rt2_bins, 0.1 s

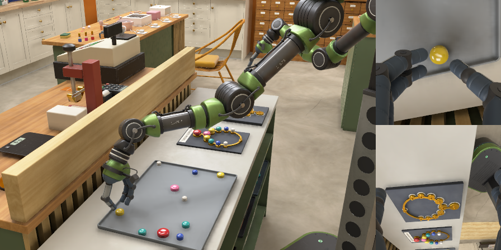R 699 -230 992, -14 22 -97, -84 -54 0, 126, tips 0 -75 146, 12 74 147, -12 74 147. L 260 887 867, 1 -1 -100, -18 98 -1, 27, tips 0 23 146, 12 -21 147, -12 -21 147. Base. Camera -712 1380 1608, 72 -57 -41, -62 -79 0

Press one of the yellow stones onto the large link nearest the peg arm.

0 128 128 128 128 128 128 0 128 128 128 128 128 128 128 128 128 128 128 128 128 128 128 182 128 128 128 128 128 128 128 128 128 128 128 128
